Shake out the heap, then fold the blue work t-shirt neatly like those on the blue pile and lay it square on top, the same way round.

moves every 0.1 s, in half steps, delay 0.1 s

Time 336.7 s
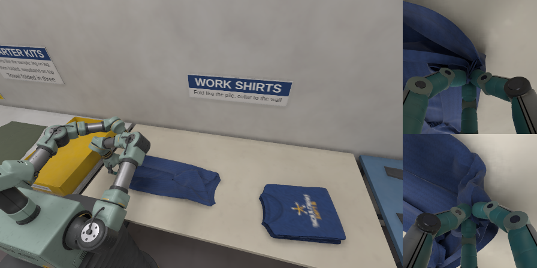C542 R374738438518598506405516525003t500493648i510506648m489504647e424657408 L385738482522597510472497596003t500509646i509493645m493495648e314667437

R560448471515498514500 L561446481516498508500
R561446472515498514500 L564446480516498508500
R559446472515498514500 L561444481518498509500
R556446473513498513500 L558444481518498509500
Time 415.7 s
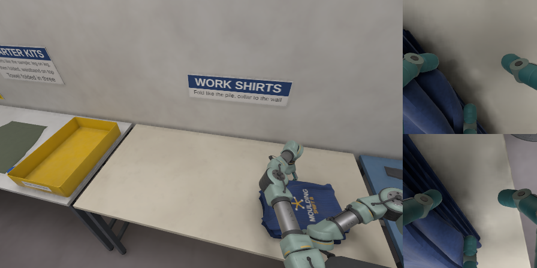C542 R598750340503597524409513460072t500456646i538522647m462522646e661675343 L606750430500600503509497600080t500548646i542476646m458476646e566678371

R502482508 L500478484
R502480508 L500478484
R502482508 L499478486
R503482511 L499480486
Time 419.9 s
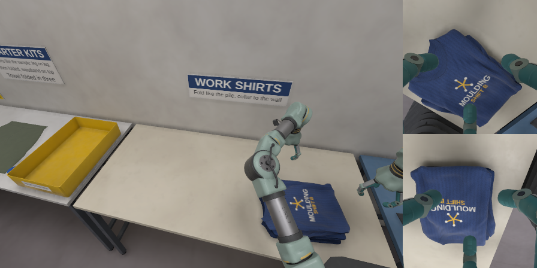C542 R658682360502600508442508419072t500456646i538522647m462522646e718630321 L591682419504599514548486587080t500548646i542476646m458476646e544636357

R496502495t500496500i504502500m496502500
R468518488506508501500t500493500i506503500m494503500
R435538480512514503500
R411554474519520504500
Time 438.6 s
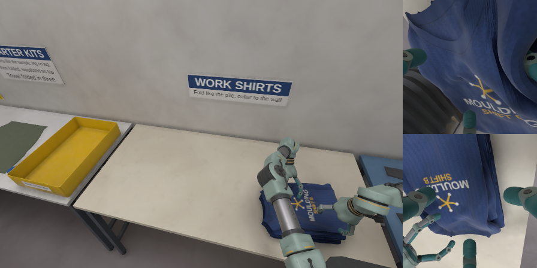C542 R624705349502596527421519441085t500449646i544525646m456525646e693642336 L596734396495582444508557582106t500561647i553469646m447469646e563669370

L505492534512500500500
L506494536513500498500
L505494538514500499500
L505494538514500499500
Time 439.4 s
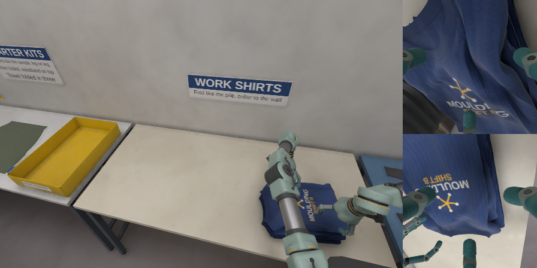C542 R624705349502596527421519441085t500449646i544525646m456525646e693642336 L598732409496590456508544589107t500562647i553469646m447469646e570668371

L500450535530502497500
L495434527534510495500
L490422520536516494500
L483406513540520492500
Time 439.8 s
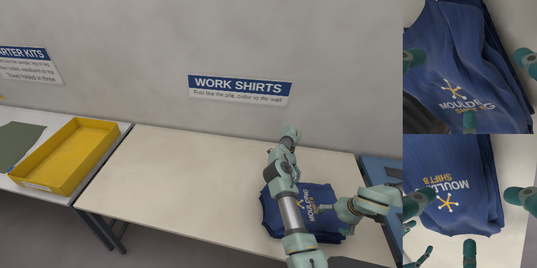C542 R624705349502596527421519441085t500449646i544525646m456525646e693642336 L597725415497596471511530595107t500562647i553469646m447469646e567663370

L478396510542522493500
L476388504542524493500
L478384501539528493500
L482380499534530495500
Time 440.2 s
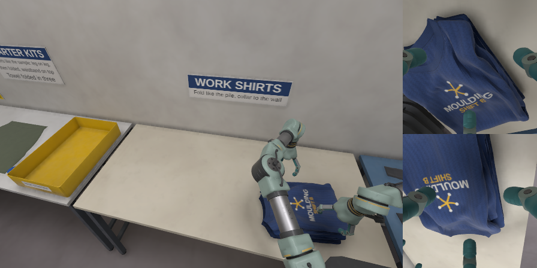C542 R624705349502596527421519441085t500449646i544525646m456525646e693642336 L594710418498600492524508597107t500562647i553469646m447469646e554652366

L485374498529534494500
L486370496524536496500
L489374496521534496500
L491404495515526498500
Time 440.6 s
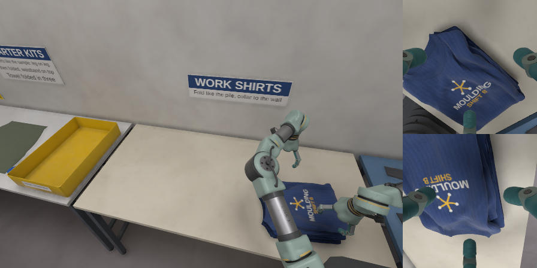C542 R624705349502596527421519441085t500449646i544525646m456525646e693642336 L591691419502600508541492591107t500562647i553469646m447469646e546642360

hold
hold
hold
hold
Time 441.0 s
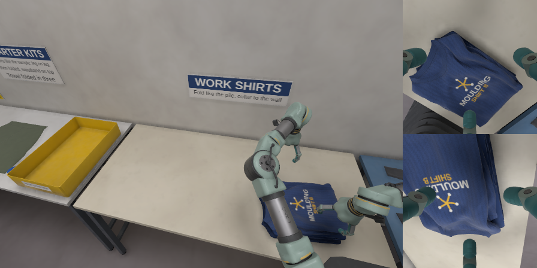C542 R624705349502596527421519441085t500449646i544525646m456525646e693642336 L591682419504599513548487586107t500562647i553469646m447469646e544636357

hold
R502496497
hold
L502496497
L503496499
hold
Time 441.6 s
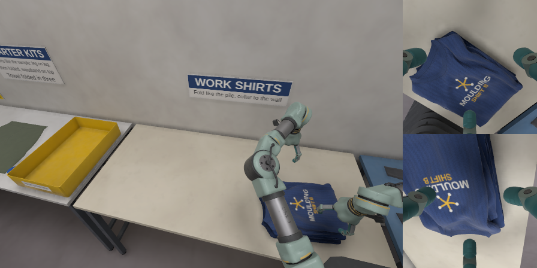C542 R624704349502596527421519441085t500449646i544525646m456525646e693641336 L591682419504599513548487586107t500562647i553469646m447469646e544636357

hold
hold
hold
L512534484497490501500t500491500i493505500m508505500
L521572473495480501500t500488500i489506500m511506500
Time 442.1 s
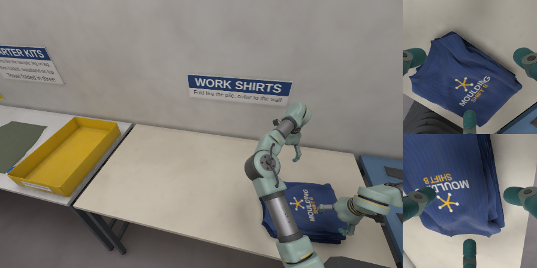C542 R625704349502596527421519441085t500449646i544525646m456525646e693641336 L591682419504599513548487586107t500561647i553469646m447469646e545636357

L527604463493472500500t500489500i489506500m511506500
L530612462493470500500t500493500i489506500m511506500
L527608463491468499500i490506500m510506500
L525604466491468499500t500497500i491505500m509505500
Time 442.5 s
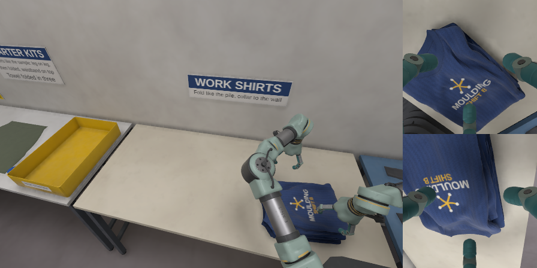C542 R625704349502596527421519441085t500449646i544525646m456525646e693641336 L594697414501599510536490593079t500549647i540477647m460477646e543642359

L522598471491468499500t500492500i496503500m504503500
L519594476491468499500t500498500i498501500m502501500
L513588482491470499500t500491499i490506498m510506498
L510584487491472499500t500495500i498501500m501501500
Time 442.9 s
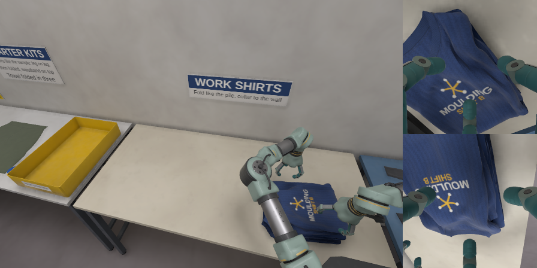C542 R625704349502596527421519441085t500449646i544525646m456525646e693641336 L598713410500600505520495598066t500544647i534480647m466480647e543651362

L505578491
L503574495
L502568497t500499500
L501562498
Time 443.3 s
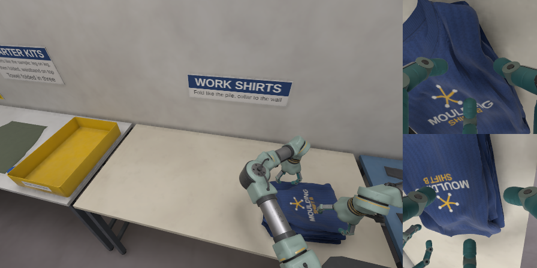C542 R625704349502596527421519441085t500449646i544525646m456525646e693641336 L598725409500600502510498600059t500538647i532482646m467481646e543658364

L501552498
L502540501
L502532504
L502524508
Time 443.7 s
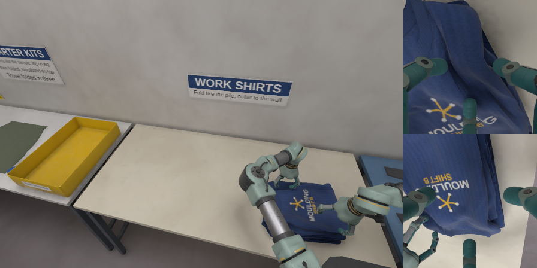C542 R624704349502596527421519441085t500449646i544525646m456525646e693641336 L598734410500600502510498600059t500538647i532481647m467481646e543664365

L503518511
L503514514
L502510515
L502510515
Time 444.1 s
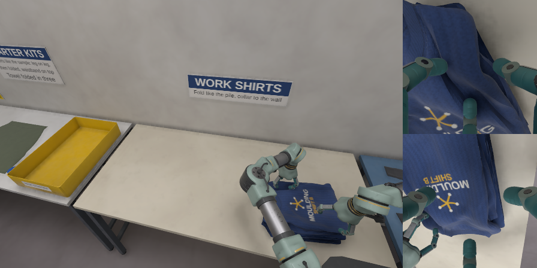C542 R625704349502596527421519441085t500449646i544525646m456525646e693641336 L599737412500600502510498600059t500538647i532481647m467481646e544666366

L503508514
L503506514
L503504514
L503502514
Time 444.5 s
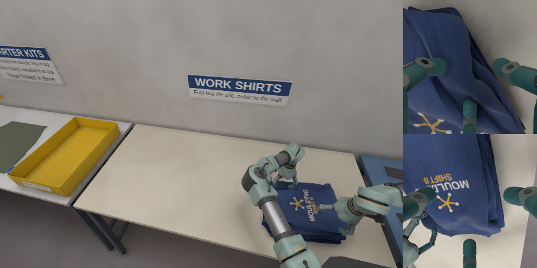C542 R625704349502596527421519441085t500449646i544525646m456525646e693641336 L599739414500600502510498600059t500538647i532481647m467481646e546667367

L504500509
hold
hold
hold
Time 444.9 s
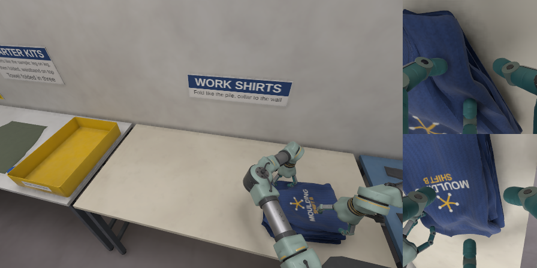C542 R625704349502596527421519441085t500449646i544525646m456525646e693641336 L599740416500600502510498600059t500538647i532481647m467481646e548668367

L499496497
hold
hold
hold
L501496498
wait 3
L500490500
L502480501
L501468503
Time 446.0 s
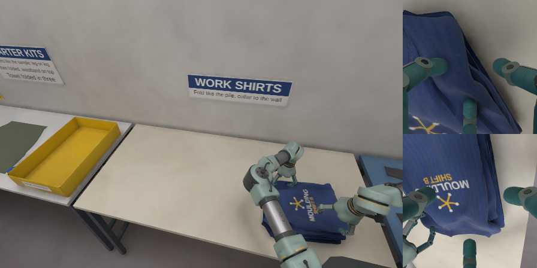C542 R625704349502596527421519441085t500449646i544525646m456525646e693641336 L599739416500600502510498600059t500538647i532481647m467481646e548668367

L502458504
L502442504
L501430503
L501416503502506501500
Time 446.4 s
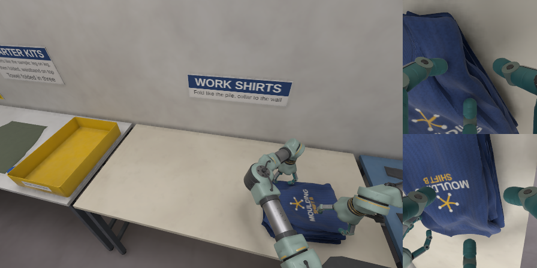C542 R625704349502596527421519441085t500449646i544525646m456525646e693641336 L599734417500600502510498600059t500538647i532481647m467481646e549665367

L497410501504514500500
L496402500507522500500
L491396499509528501500
L487390499509532501500
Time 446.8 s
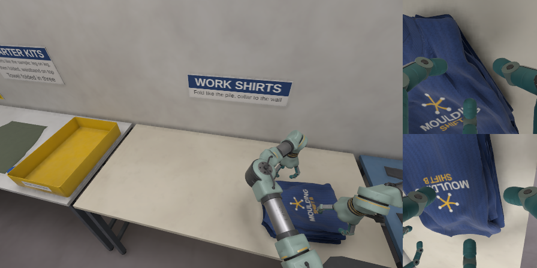C542 R625704349502596527421519441085t500449646i544525646m456525646e693641336 L599721418500600504515496599059t500538647i532481647m467481646e549657366

L482384499509532501500
L478378498509532501500
L473372498509532501500
L469364498509532501500
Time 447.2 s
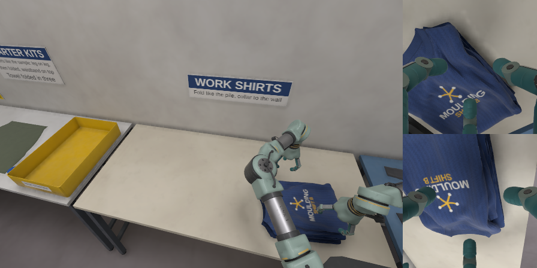C542 R625704349502596527421519441085t500449646i544525646m456525646e693641336 L596704419501600508531492595059t500538647i532481647m467481646e546648363

L469366498509532501500
L477398495
L487438494504514500500
hold
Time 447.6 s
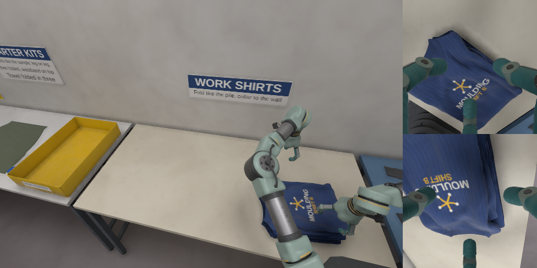C542 R624704349502596527421519441085t500449646i544525646m456525646e693641336 L591685419503599513546487588059t500538647i532481647m467481646e545637358

L499490497
hold
hold
R511490497498498499500t500496500i504502500m497502500 L501494494t500504500i504498500m496498500
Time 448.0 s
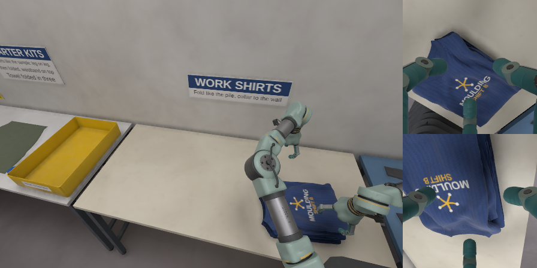C542 R625704349502596527421518441085t500449646i544525646m456525646e693642336 L591682419503599513549487586059t500538647i532481647m467481646e545636357

R522480499t500488500i511506500m489507500 L498490492t500513500i512493500m489494500
R529472501496496500500t500480500i518510500m482511500 L497488489499498502500t500520500i518489500m482490500
R534470502496496500500t500475500i522513500m478513500 L497486489497498501500t500525500i523487500m478487500
R536470503494494499500t500482501i518511500m482510500 L497486489t500525500i524486500m476486500
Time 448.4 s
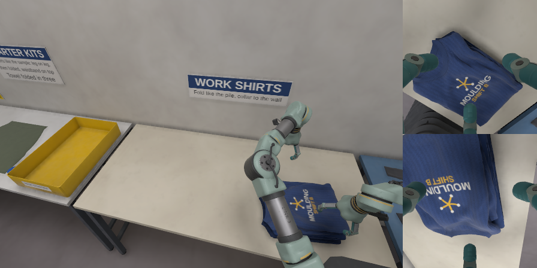C542 R627702350502596526422518440114t500434647i556532647m444533647e695640335 L590681418503599513548487587089t500553647i545474647m455474647e545635356

R536472503494494499500 L497484489497498501500t500523501i522488500m479487500
R535470505494494499500t500494500 L496486488t500514500i515491499m485491499
R534470502494494499500 L496486488497498501500t500507500
R534468502t500499499 L496486488t500505499
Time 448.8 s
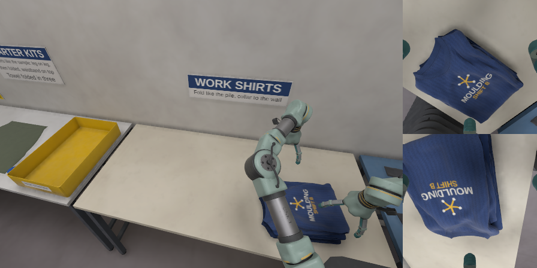C542 R632698351502597523424516437142t500418647i571541646m429541647e700638333 L589679417503599512547488587142t500579647i570460647m430460647e545634356

R534470502496496500500 L496484488t500503499
R535470505496496500500t500501500 L497484486497498501500
R535470505494494499500 L497484486
R536468503494494499500 L497486486
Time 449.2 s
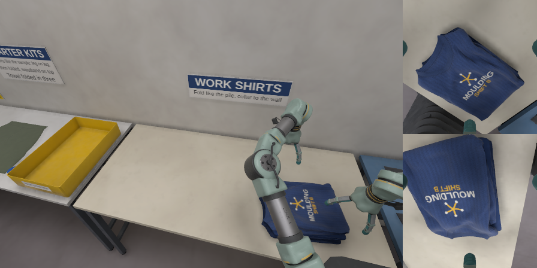C542 R637694351502598520426515435142t500418647i571541646m429541647e705636330 L588677416503599510547490588142t500582647i571459646m429459646e544633355

R534470502494494499500 L496486488
R534470502496494500500 L496486488497498501500
R534470502496494500500 L496486488
R534470502496494500500 L497486489
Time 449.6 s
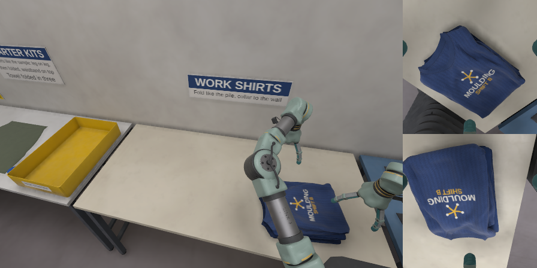C542 R643689352502598517428513432142t500418647i571541646m429541647e710634328 L587676414502600509546491588142t500582646i571459646m429459646e544632354

R536470503494496499500 L497486489497498501500
R536470503494496499500 L496484488
R536470503494496499500 L496484488
R533470504496494500500 L497484486497500501500
